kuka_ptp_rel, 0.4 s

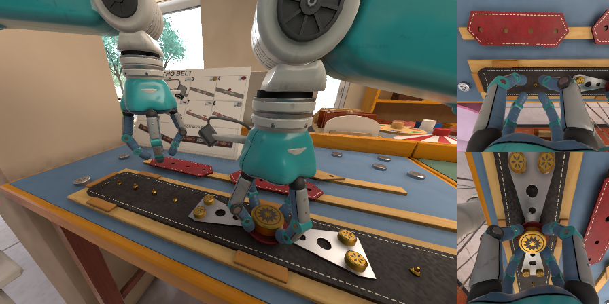R joints 71 19 -65 107 73 -101 152, 337 -4 896, 0 0 -100, 57 -82 0, 43, tips 0 -29 123, 28 0 123, 0 28 123, -28 0 123. L joints 79 59 -71 116 -89 87 18, 408 202 947, 0 0 -100, 57 -82 0, 30, tips 0 22 123, 22 0 123, 0 -22 123, -22 0 124. Torso joints 430. Base. Camera 168 18 1059, 91 18 -38, 19 -98 0

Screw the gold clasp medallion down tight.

R: PTP_REL {A1 3.07, A2 1.44, A3 -3.09, A4 0.24, A5 2.59, A6 3.69, A7 -42.99}
R: GRIP(51.7)
R: SET_thumb({thumb_x 0.0, thumb_y -2.0, thumb_z 0.1})
R: SET_index({index_x 1.9, index_y 0.0, index_z 0.1})
R: SET_middle({middle_x 0.0, middle_y 2.7, middle_z 0.1})
R: SET_ring({ring_x -2.7, ring_y 0.0, ring_z 0.1})
L: GRIP(30.0)
